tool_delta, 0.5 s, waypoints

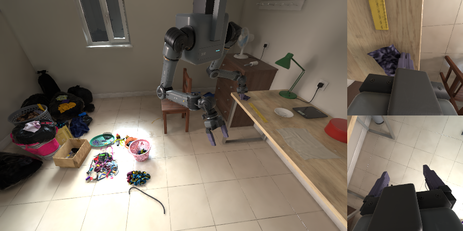R 250 595 575, 34 82 -46, -81 0 -59, 94. L 708 789 1349, 22 98 -3, -96 22 15, 1. Base. Camera 1607, 0 60 80, 100 0 0

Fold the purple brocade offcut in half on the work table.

R500500500 L504534493512504517499 B500500500
